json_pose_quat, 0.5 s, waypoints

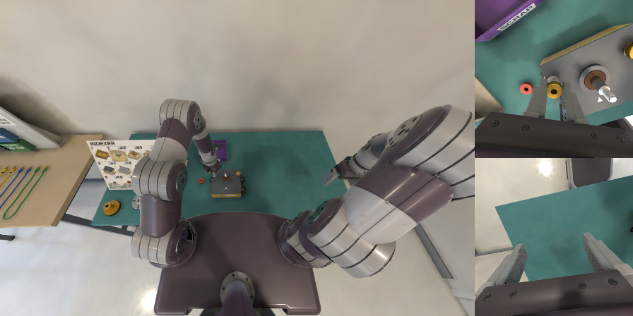R 267 -392 305, 0 0 -100, 0 100 0, 94. L 419 130 97, 1 0 -100, -57 -82 0, 24. Base. Head 0 57. Camera 13 -1 870, 54 0 -84, 0 -100 0
{"right": {"position": [0.267, -0.392, 0.305], "rotation": [0.002, 0.000, 1.000, 0.001], "gripper": 0.094}, "left": {"position": [0.419, 0.130, 0.097], "rotation": [0.001, -0.955, 0.296, -0.003], "gripper": 0.024}, "base": [0.000, 0.000, 0.000], "head": [-0.002, 0.995]}

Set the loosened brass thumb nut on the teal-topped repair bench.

{"right": {"position": [0.267, -0.393, 0.305]}, "left": {"position": [0.441, 0.170, 0.118], "rotation": [0.001, -0.755, 0.656, -0.004], "gripper": 0.000}}
